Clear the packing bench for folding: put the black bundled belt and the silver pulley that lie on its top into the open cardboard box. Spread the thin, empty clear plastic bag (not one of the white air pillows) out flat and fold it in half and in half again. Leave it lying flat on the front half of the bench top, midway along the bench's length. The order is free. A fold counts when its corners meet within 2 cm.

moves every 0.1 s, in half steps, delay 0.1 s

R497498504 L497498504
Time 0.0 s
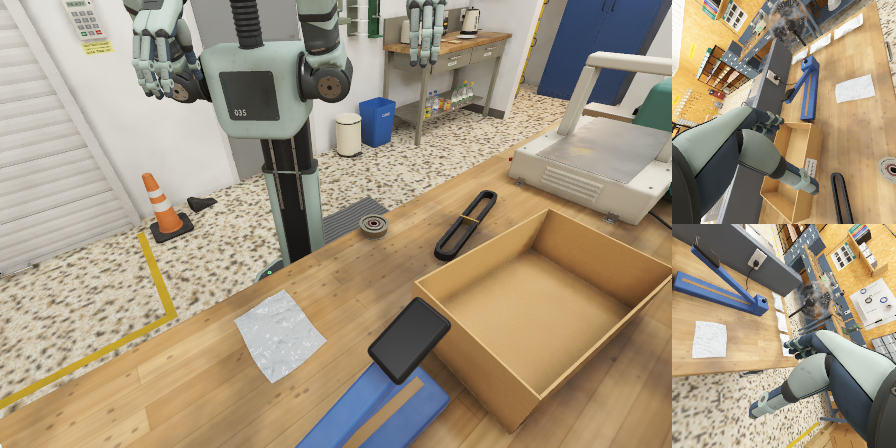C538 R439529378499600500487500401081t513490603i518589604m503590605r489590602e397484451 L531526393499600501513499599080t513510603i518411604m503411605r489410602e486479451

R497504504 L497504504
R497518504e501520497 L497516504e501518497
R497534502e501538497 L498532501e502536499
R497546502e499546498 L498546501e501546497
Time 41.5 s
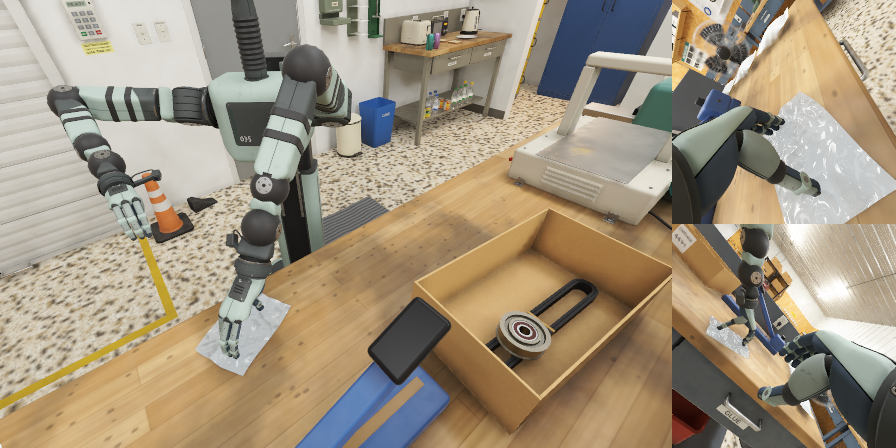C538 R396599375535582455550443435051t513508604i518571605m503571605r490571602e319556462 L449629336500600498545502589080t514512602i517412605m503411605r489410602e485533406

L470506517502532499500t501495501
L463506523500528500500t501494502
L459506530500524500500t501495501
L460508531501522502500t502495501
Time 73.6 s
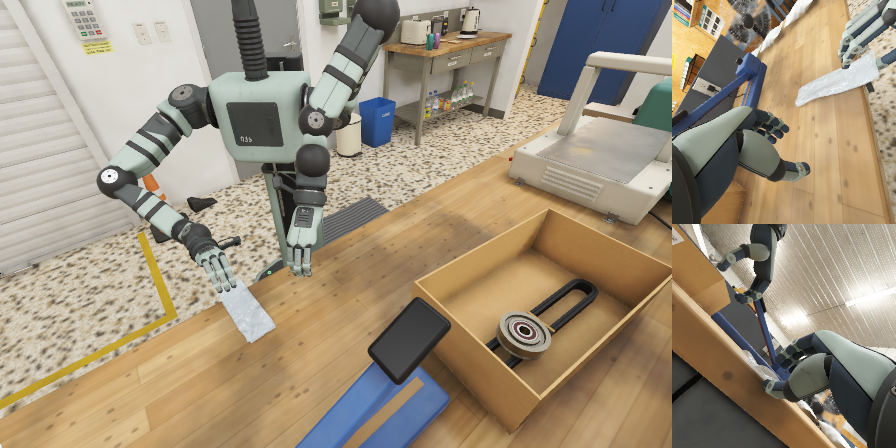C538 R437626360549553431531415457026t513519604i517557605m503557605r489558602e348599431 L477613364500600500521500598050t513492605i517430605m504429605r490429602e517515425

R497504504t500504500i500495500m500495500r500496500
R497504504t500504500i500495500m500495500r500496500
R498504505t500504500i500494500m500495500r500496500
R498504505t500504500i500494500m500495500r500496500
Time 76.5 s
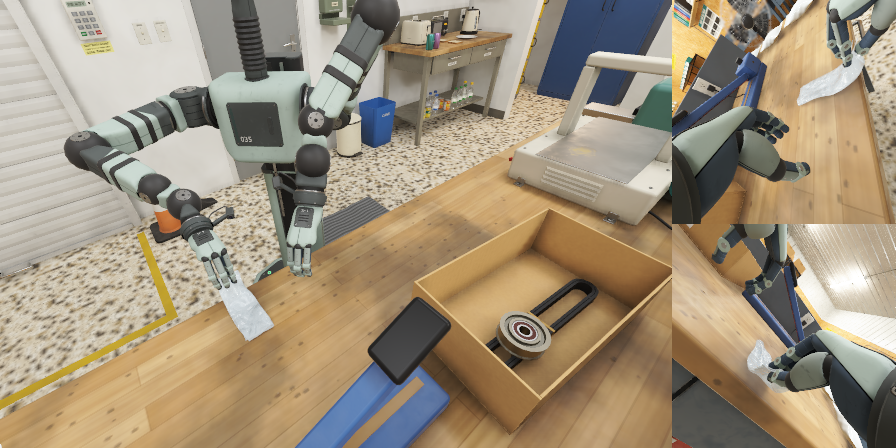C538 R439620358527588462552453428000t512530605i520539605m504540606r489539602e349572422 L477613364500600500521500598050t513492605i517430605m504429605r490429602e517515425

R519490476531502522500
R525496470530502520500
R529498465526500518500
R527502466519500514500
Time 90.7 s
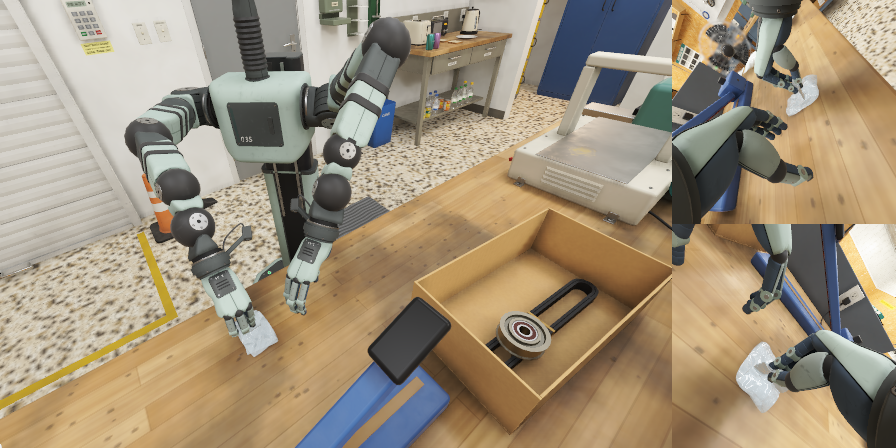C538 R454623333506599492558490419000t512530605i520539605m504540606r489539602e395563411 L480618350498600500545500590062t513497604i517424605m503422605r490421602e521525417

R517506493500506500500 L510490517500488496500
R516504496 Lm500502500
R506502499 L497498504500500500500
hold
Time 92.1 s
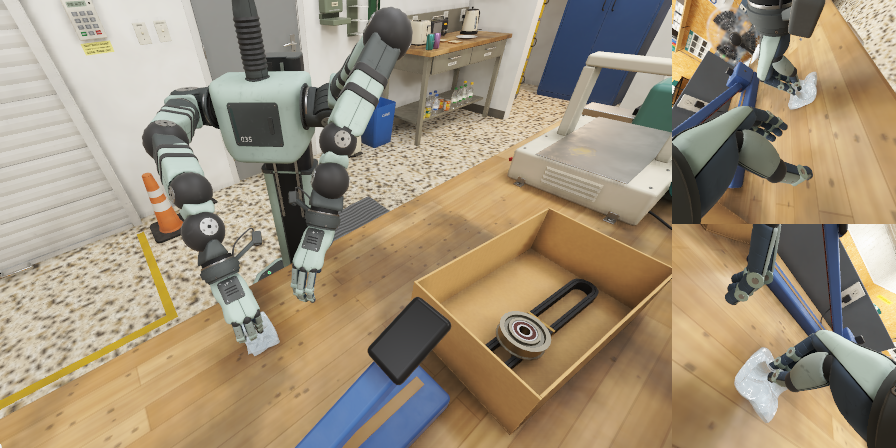C538 R458624331506600492555490417000t512530605i520539605m504540606r489539602e403565412 L481616353500600500538500593060t513497604i517425605m503424605r490424602e522522420

hold
R501500502490500494500t502514495i497494497m500495497
R503502498481498487500t501512496i497495498
R503504498477498483500t501510497i497496498m500496498
R503504498474498482500t501509498i498497499e447536495 Le497504495
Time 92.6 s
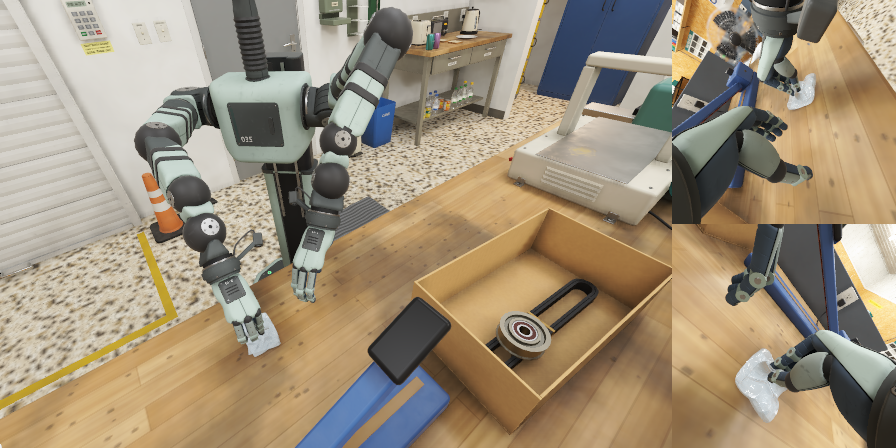C538 R458624330510598485555482418000t512530605i519539605m504540606r489539602e397566411 L481616353500600500538500593060t513497604i517425605m503424605r490424602e522522420

R506506499481500487500t502508498i499497499m500497499
R505510497490500494500t502507498
R505506497t502503499i500502501m500503500r500505501
R502502499499500498500t501495499i500512501m500515501r499514501
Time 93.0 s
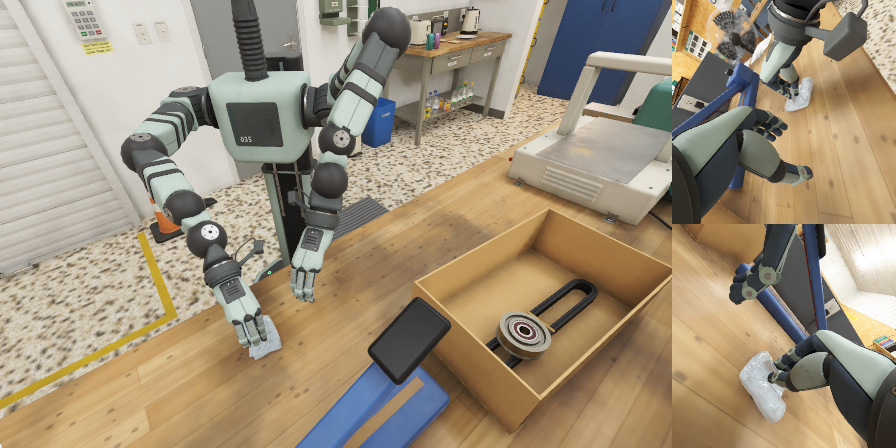C538 R460626329519594472553467422000t511530605i518541605m503540607r489539602e390572411 L481616353500600500538500593060t513497604i517425605m503424605r490424602e522522420

R502500499t501489499i500516500m500517499r500521501
R501498497t501487499i500517500r500516500
R504496495t500491500i500511499m500509498r501510499 L497498504
R507496492m500505499r501504499
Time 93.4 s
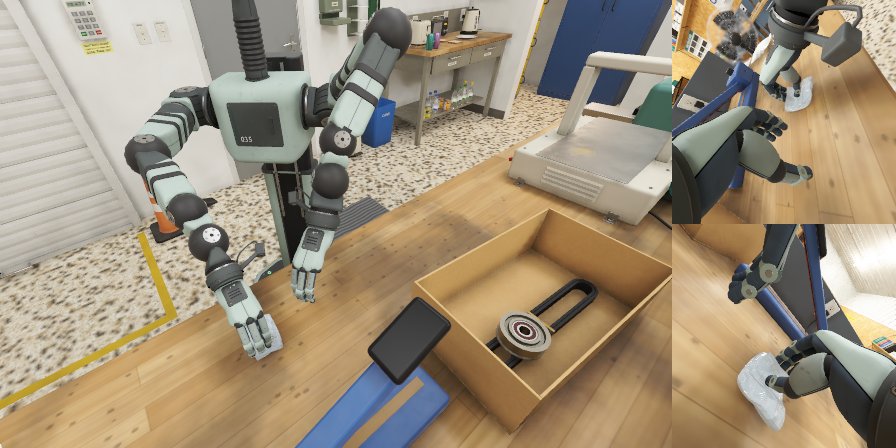C538 R461626328519594472553466422021t512522604i518555606m503555606r489557603e391572411 L481617352500600500538500593060t513497604i517425605m503424605r490424602e522522420

R509496491t500497501
R508498489t500498500
R508498489
R508498489
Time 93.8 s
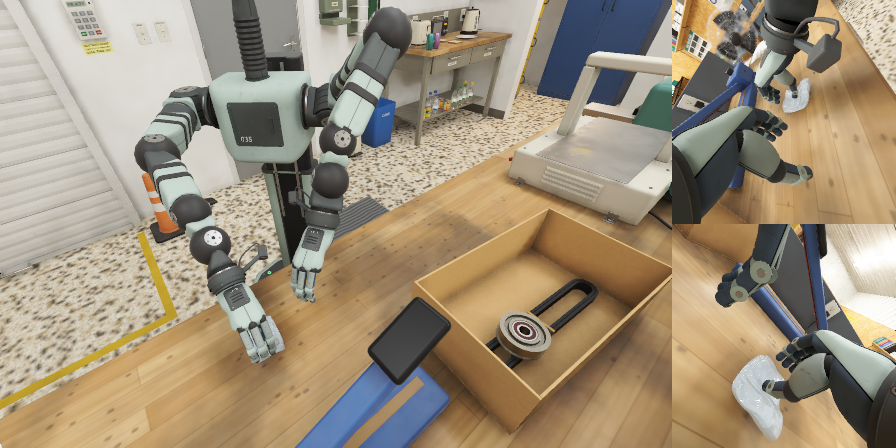C538 R463626325519594472553466422031t512517605i518560605m503560605r490561602e397573411 L481616353500600500538500593060t513497604i517425605m503424605r490424602e522522420

R506498490t501500500
R505496493t501501500
hold
R499498503t500501500
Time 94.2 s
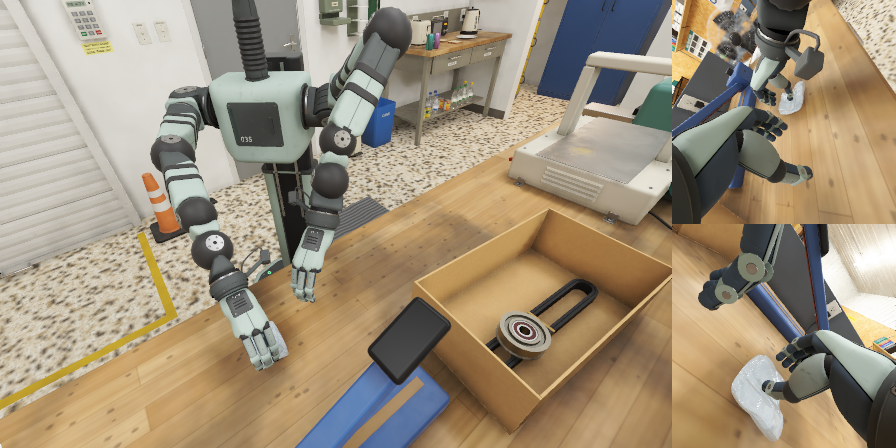C538 R465626322519594472553466422031t513516604i518560605m503560605r490561602e405574412 L481616353500600500538500593060t513497604i517425605m503424605r490424602e522522420

Rt500501500
hold
hold
hold
R497496506
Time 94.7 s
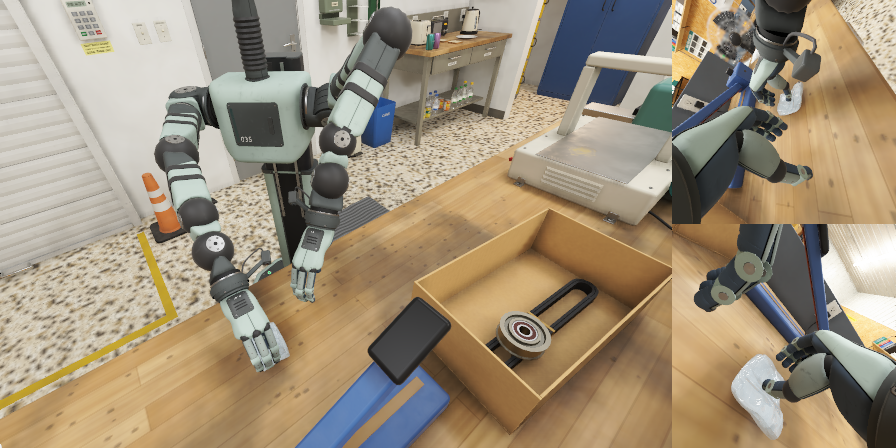C538 R465626321519594472553466422030t513518604i518560605m503560605r490561602e406574413 L481616353500600500538500593060t513497604i517425605m503424605r490424602e522522420

R496496509
hold
hold
hold
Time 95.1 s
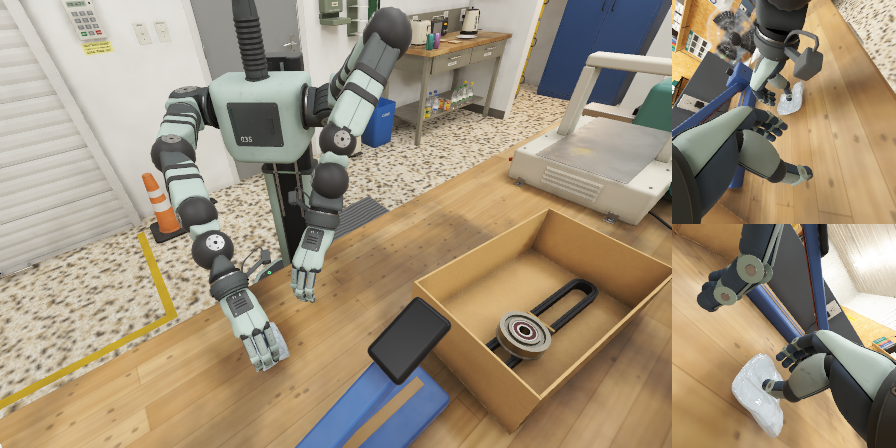C538 R465625322519594472553466422030t513518604i518560605m503560605r490561602e404574412 L481616353500600500538500593060t513497604i517425605m503424605r490424602e522522420

R497476506
R492454511t500498500i500503500m500503500r500503500
R472446523497500499500t500494500i500506500m500506500r500506500e431472488
R454448537496498497500t500491500i500509500m500509500r500509500
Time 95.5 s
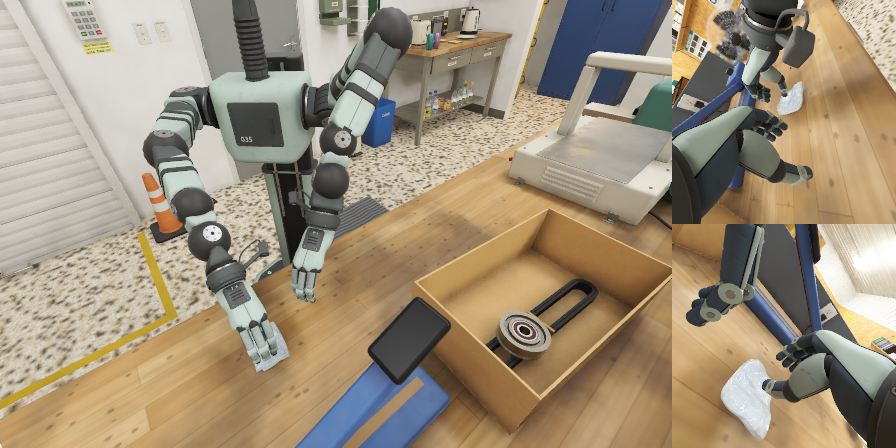C538 R464619323519594472553466422032t513517604i518562605m503562605r490562602e401570412 L481617353500600500538500593060t513497604i517425605m503424605r490424602e522522420

R435456548495498496500t500489500i500510500m500510500r500510500
R425468558495498496500t500489500i500511500m500511500r500511500
R421476563495496496500t500488500i500511500m500511500r500511500
R419478564495496496500t500488500i500511500m500512500r500511500e389498530
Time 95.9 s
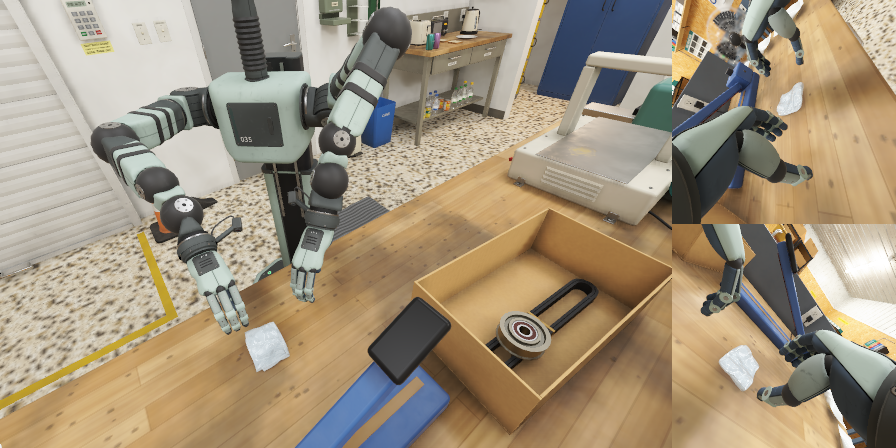C538 R450611333522592468552461424057t513505604i518574605m503574605r490575602e376565412 L481616353500600500538500593060t513497604i517425605m503424605r490424602e522522420

R418478562495496496500t500488499i500511499m500512500r500509500e395504538
R418478562495498496500t500491499i500509499m500510500r500510500
R418480562496498497500
R418480562496496497500
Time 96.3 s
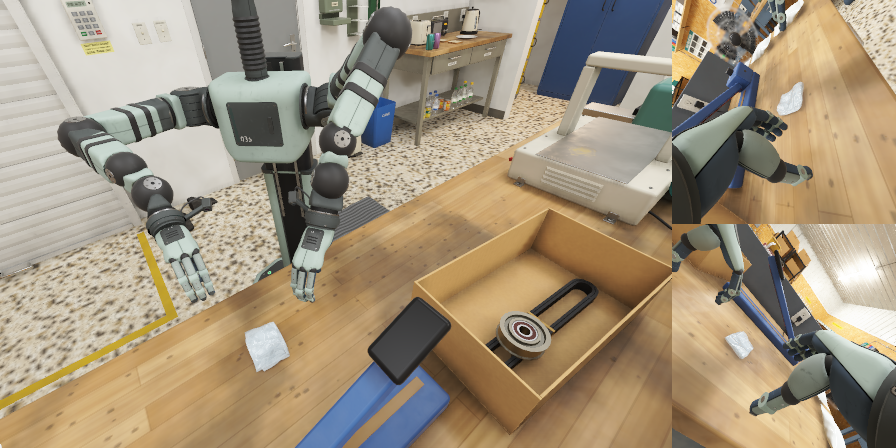C538 R432606346525590465552457427081t513491604i518588604m503588605r490588603e352564421 L481616353500600500538500593060t513497604i517425605m503424605r490424602e522522420

R418478562495496496500t500499500
R420478561495496496500e421508576
R425478558495498496500
R432482554496498497500
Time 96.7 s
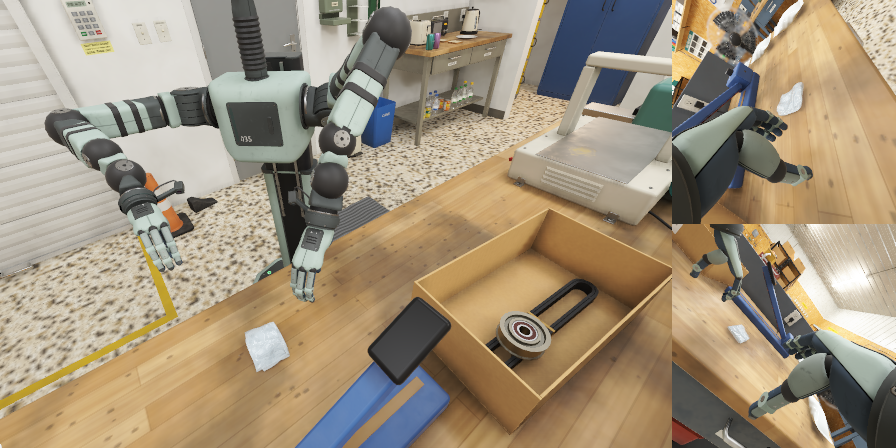C538 R415601359529588462553452430081t513489603i518589604m503589605r490590602e333563436 L481616353500600500538500593060t513497604i517425605m503424605r490424602e522522420

R451486539496498497500
R472492523
R487496510
hold
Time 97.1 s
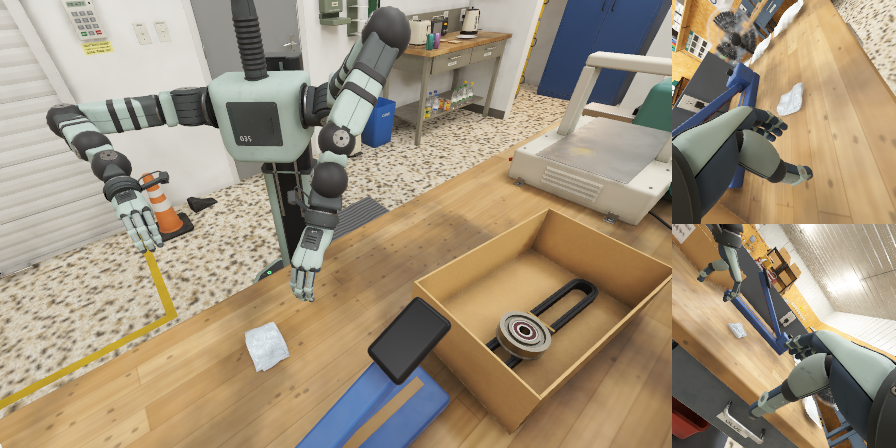C538 R405599366531587460552450431081t513489603i518589604m503589605r490590602e324564448 L481616353500600500538500593060t513497604i517425605m503424605r490424602e522522420

hold
hold
hold
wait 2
R503500501
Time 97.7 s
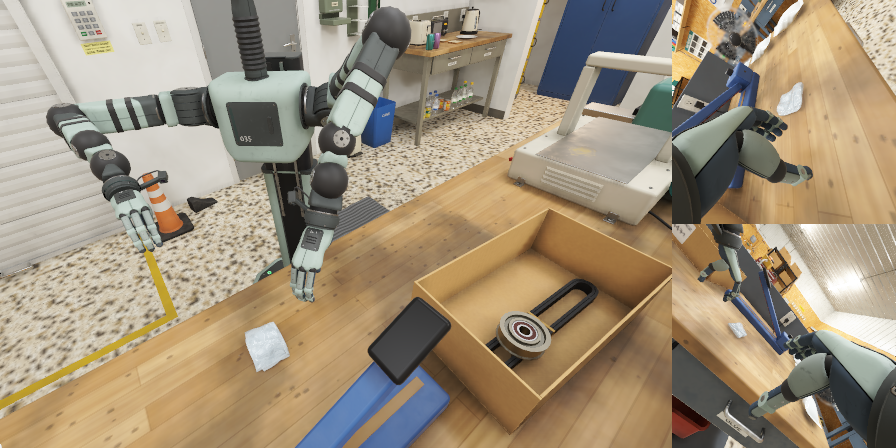C538 R405599366531587461553450431081t513489603i518589604m503589605r490590602e324564449 L481616353500600500538500593060t513497604i517425605m503424605r490424602e522522420

hold
hold
R504500500 L500500500500502500500m500501500
R517504493504502503500 L499500494500508500500t500503500i500497500m500497500r500497500
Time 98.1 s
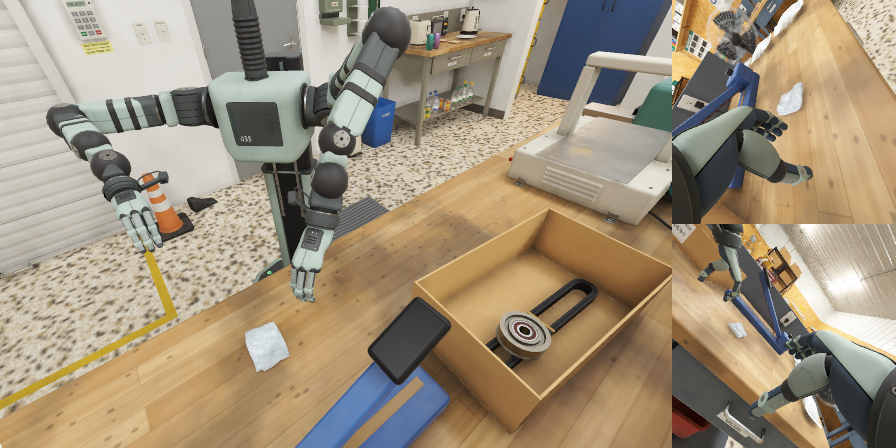C538 R406599366531587461553450431081t513489603i518589604m503589605r490590602e324564448 L481616353500600500538500592060t513497604i517425605m503424605r490424602e522522420

R532512484509504504500 L499500487501518502500t500507500i500493500m500493500r500493500
R556520473516506507500 L501502477501526502500t500510500i500490500m500490500r500490500
R574528465522508511500 L499504470501532502500t500511499i500490500m500489500r500491500
R585532459525510511500e594482406 L497504470504534503500i500493499r500493500
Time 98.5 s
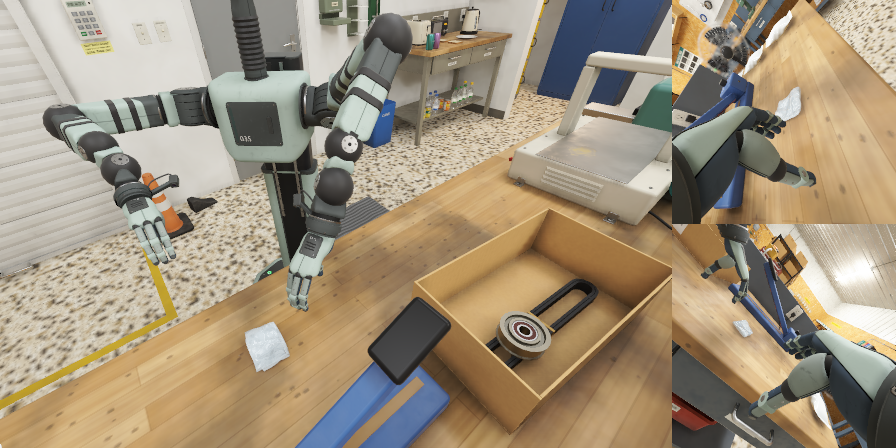C538 R414603362526591468552459425081t513489603i518589604m503589605r490590602e330562440 L480617349499600501551500586076t513505605i517416605m503416605r490416603e523524418

R587532458525510511500e603486414 L497504470504534503500r500495500
R585532459525510511500e616490421 L495502471502534503500
R585532459525510511500 L493500472502534503500
R585534459525510511500 L493502472502534503500
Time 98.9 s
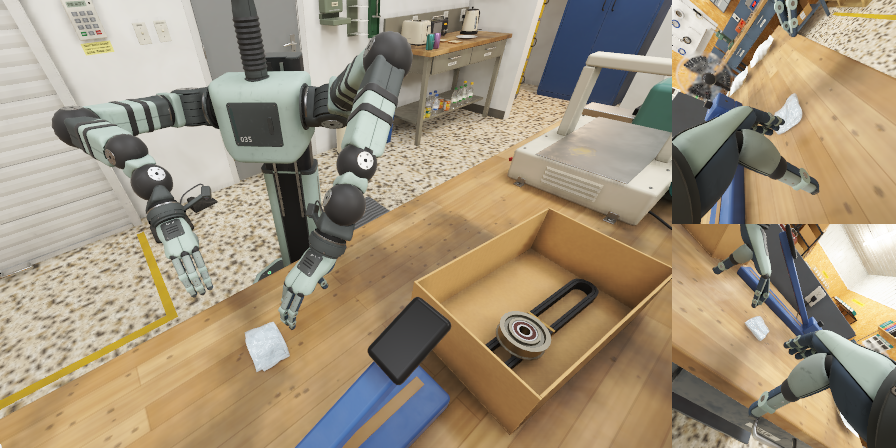C538 R432611352516598485549479415081t513489603i518589604m503589605r490590602e352558421 L480618342498600504572499570080t513510603i517412605m503411605r490410603e522530413

R583534460525510511500 L494504473501534502500
R571532467521508509500 L495508475501530502500
R555534476516506507500 L495512480501526502500
R529536486507504505500 L496524489501516502500
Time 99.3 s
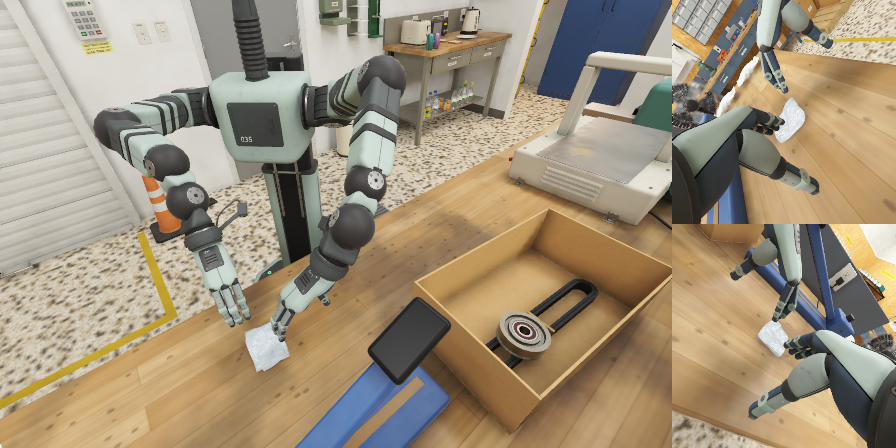C538 R449619344508600501545498411081t513489603i518589604m503589605r490590602e381557412 L479620335497600506586500551080t513510603i517412605m503411605r490409603e519538407

R508538498 L495534498
R497530502 L495530503
R495520503 L497520502
R499516503 L499516503
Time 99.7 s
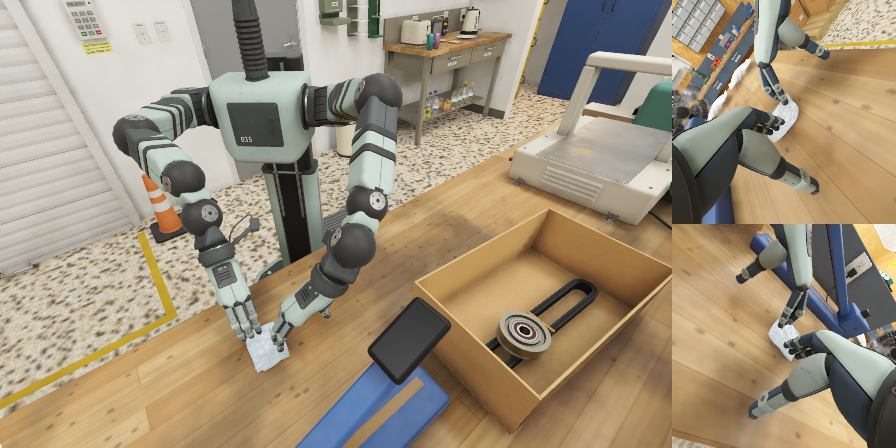C538 R451626343506600504544501410081t513489603i518589604m503589605r490590602e390561411 L478626334497600506589500546080t513510603i517412605m503411605r490409603e517545404

R499514503 L501514502
R499508503
L499506503
hold
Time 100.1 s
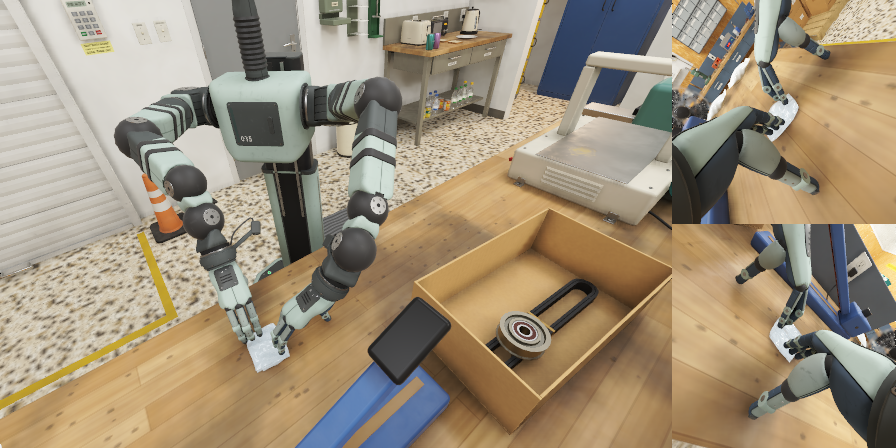C538 R452628343506600502543499410081t513489603i518589604m503590605r490590602e390563411 L478628334496600505589501547080t513510603i517412605m504410605r490409603e517547403

hold
Rm501500501
hold
Rm501501501
hold
hold
Lm499499501
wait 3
Lm499500500
hold
hold
Rm500500499
hold
hold
Rm500500501
hold
hold
Rm500499501
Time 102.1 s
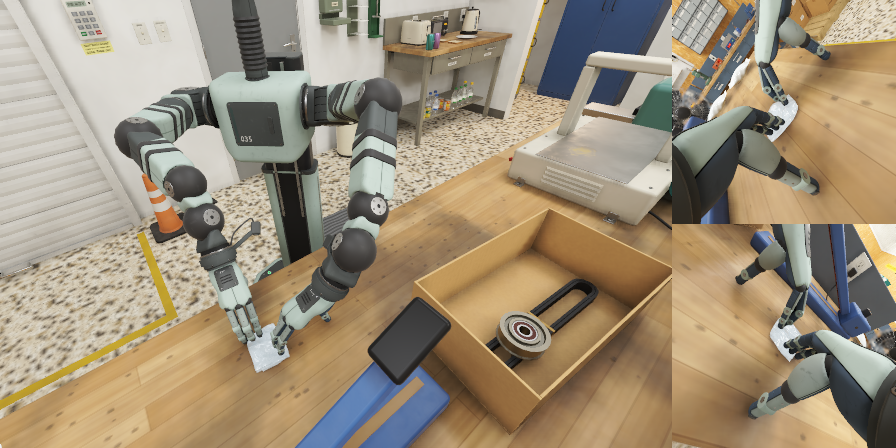C538 R452628343506600502543499410081t513489603i518589604m503590605r490590602e390563411 L478628334496600505589501546080t513510603i517412605m503410605r490409603e517547403

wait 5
Rm499499501
hold
hold
hold
L499506503
Rm500499500
hold
Lm499501501
hold
Rm501499501
hold
Lm499501500
hold
hold
R497502504
R498484505
R497462506502500499500m500499500e498484501
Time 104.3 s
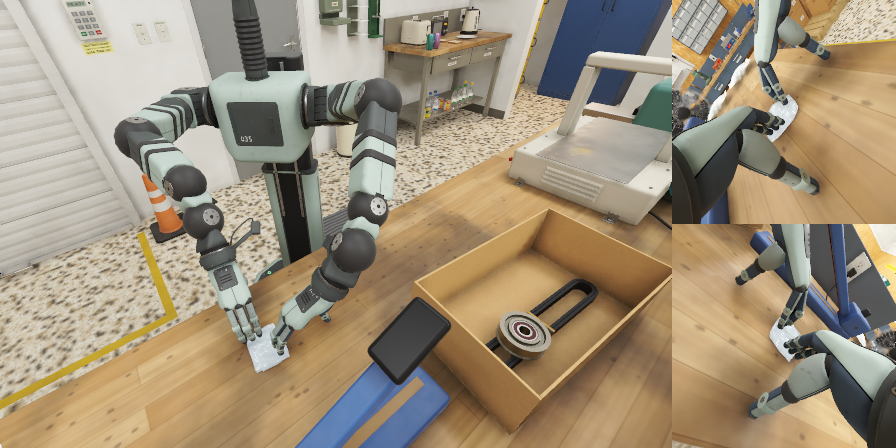C538 R451628343506600502543499410081t513489603i518589604m504590605r490590602e390563411 L478628334496600505589502546080t513510603i517412605m503410605r490409603e517547403

R482444513497498499500e470478503
R462440522494496497500m499501500
R439444534488492495500 Lm499501501
R421452547483490494500m500501500 L501506506
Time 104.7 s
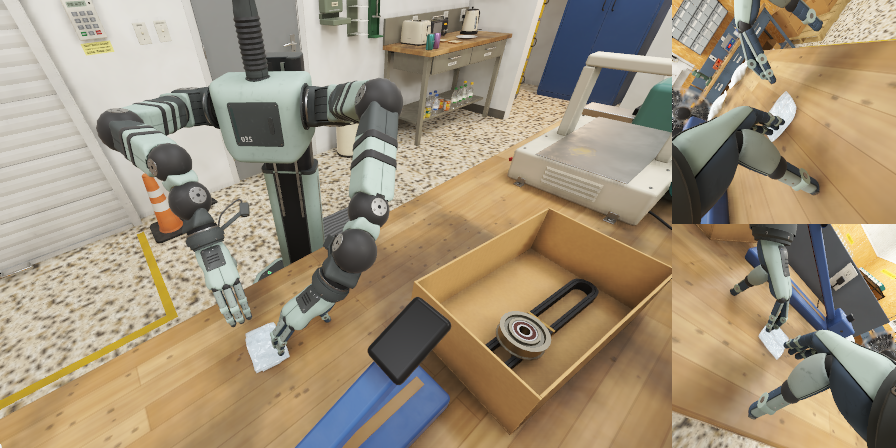C538 R447616346508600499545496411081t513489603i518589604m503589606r490590602e382558412 L478628334495600505589502546080t513510603i517412605m503410605r490409603e517547403

R410456553482490492500 L512506514
R411456554482488492500 L524506523503498496500m499501501
R414454555483488494500e386502562 L542506538503496496500
R416456554483488494500e392508572 L558506550m500505502
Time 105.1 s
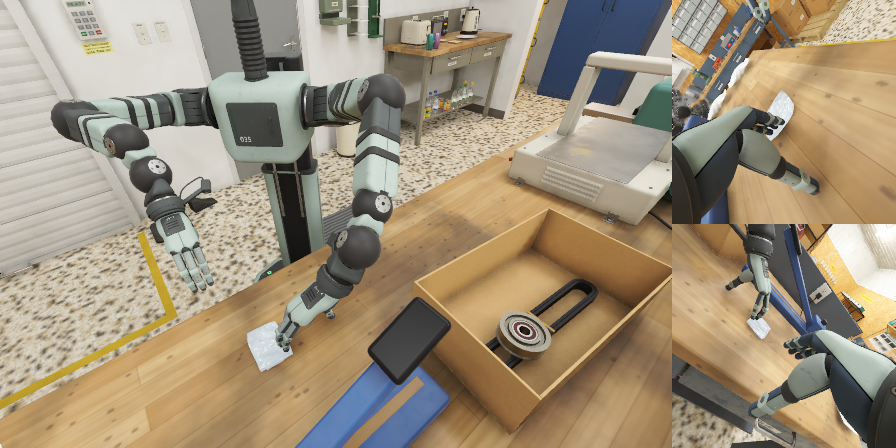C538 R428607356514598486552481417081t513489603i518589604m504590606r490590602e355554420 L481628336496600505588501547080t513510603i517412605m502406604r490409603e519546404

R418458551483488494500e403512577 L565506555503496498500m501507502
R425462547483490494500 L565506555503496498500m501508502
R443474534488492495500 L564506553503496498500m501509502
R468484520 L564506553503496498500m501509502
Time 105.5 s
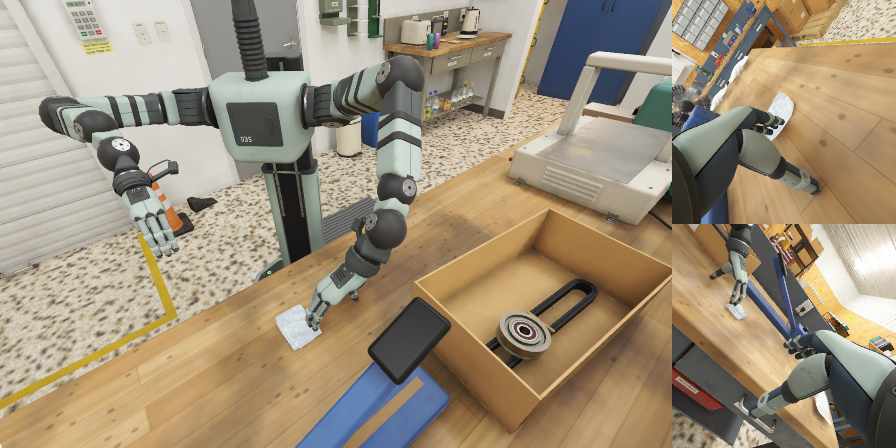C538 R411598366520594474556467424081t513489603i518589604m504590606r490590602e333556437 L494628347496600505587501549080t513510603i517412605m503406605r490409603e529540411

R488492507497498499500 L567506554503496498500m501509502
L567506554503496498500
R501500502 L567506554503496498500m500509501e539492540
L565506555503496498500e540494542
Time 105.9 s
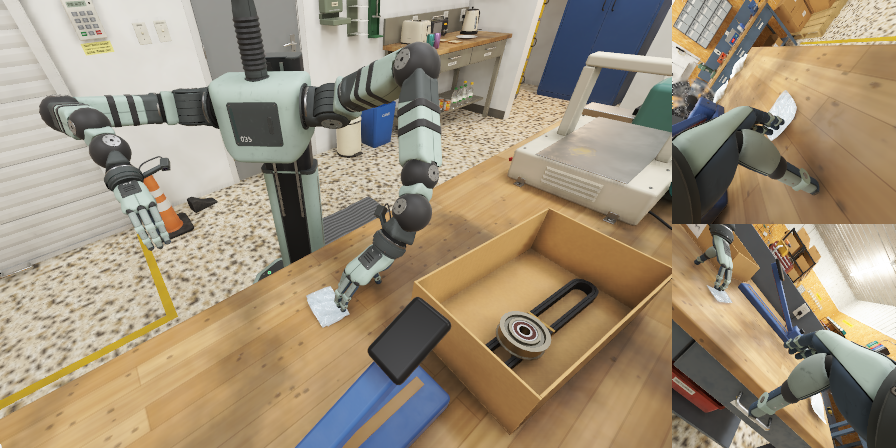C538 R408596368521594473557465426081t513489603i518589604m504590606r490590602e329557442 L507628357495600504586502551080t513510603i517412605m504409606r490409603e538536420

L565506558503496498500
L564506556504496495500
L565506555504496495500
L565508555503496498500
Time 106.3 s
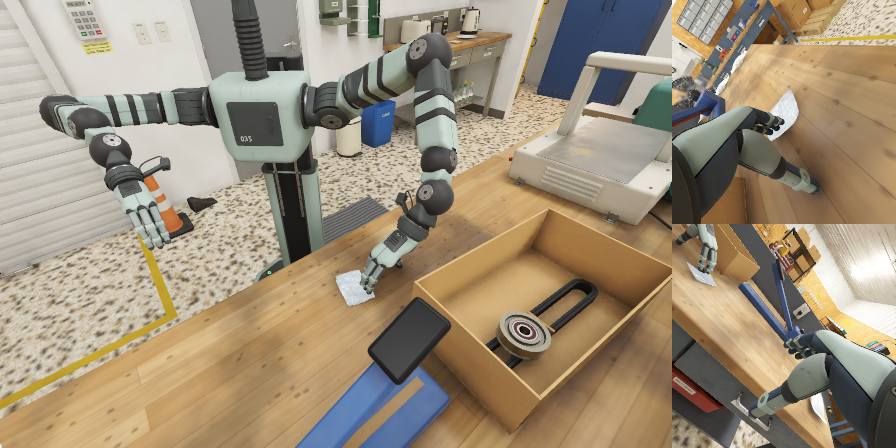C538 R408596368521594473557465426081t513489603i518589604m504590606r490590602e329557442 L520628368496600504585501553080t513510603i517412605m504412605r490409603e546534430

L565508555503496498500m500505501
L564506556503496498500
L564506556503496498500
L564506556503496498500e503490521
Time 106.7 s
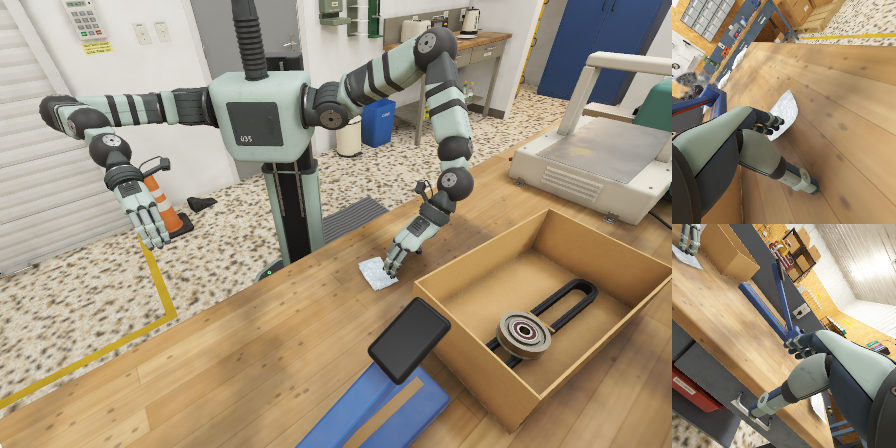C538 R408597368521594473557466426081t513489603i518589604m504590606r490590602e329557442 L534628379495600504583502555080t513510603i517412605m504411605r490409603e551533439

L564506556505496497500m500505501e493486508
L564506556505496497500e492488502
L564506556503494498500e495492498
L564506556e498498497
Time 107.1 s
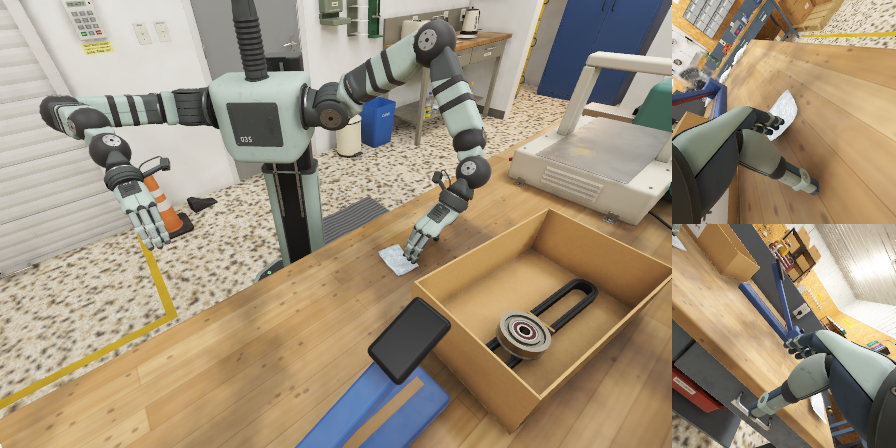C538 R408597368521594473557466426081t513489603i518589604m504590606r490590602e329557442 L547628389495600504582501557080t513510603i517412605m504410605r490409603e552530444

L564506556503496498500e500502496
L564506556503496498500e503508494
L564506556503496498500m499506502e507514496
L564506556503496498500e512520498
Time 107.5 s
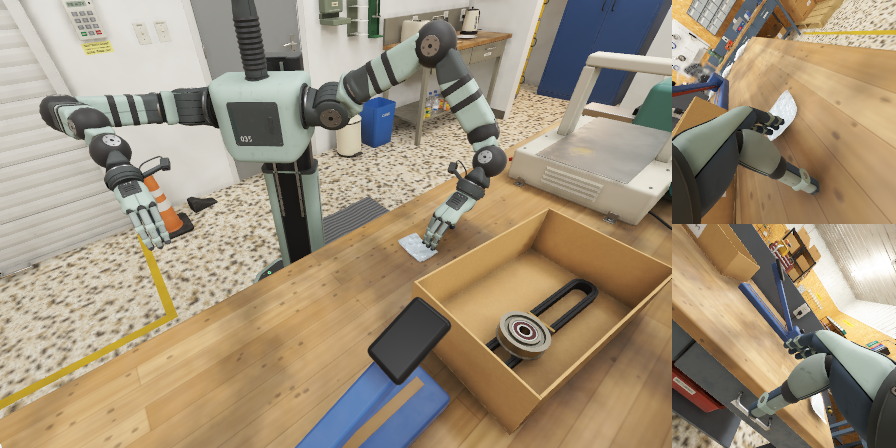C538 R408596368521594473557466426081t513489603i518589604m504590606r490590602e329557442 L560628400495600504580502560080t513510603i517412605m504410605r490409603e552530444

L564506556503496498500e516526500
L564506556503496498500e518530504
L563506554503494498500e521534509
L563506554e525540516
